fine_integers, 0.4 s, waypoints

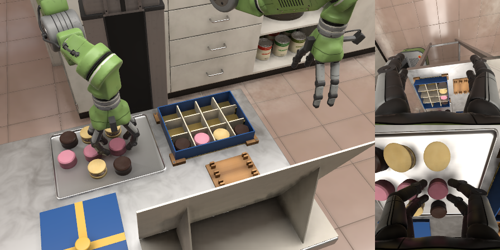R 412 -108 913, 0 0 -100, -5 100 0, 39, tips 18 -27 146, 18 28 147, -18 27 147, -18 -28 146. L 448 400 1035, 0 0 -100, 99 -13 0, 126, tips 19 73 147, 18 -74 146, -18 -74 146, -18 74 146. Base. Camera 1014 -100 1630, -64 19 -75, 28 96 1
41200,-10793,91341,737,-31380,19,3938,1813,-2725,14627,1843,2813,14655,-1842,2739,14682,-1842,-2763,14632,44763,40044,103458,-23550,-20747,-15,12610,1870,7348,14665,1842,-7389,14643,-1843,-7431,14630,-1842,7419,14625,0,0,0

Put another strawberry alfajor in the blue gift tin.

41185,-10821,91261,674,-31421,25,3674,1813,-2525,14627,1842,2513,14655,-1842,2439,14682,-1842,-2563,14632,44732,40080,103448,-23385,-20939,-47,12610,1871,7346,14668,1842,-7360,14645,-1842,-7447,14617,-1842,7434,14612,-9,-3,1
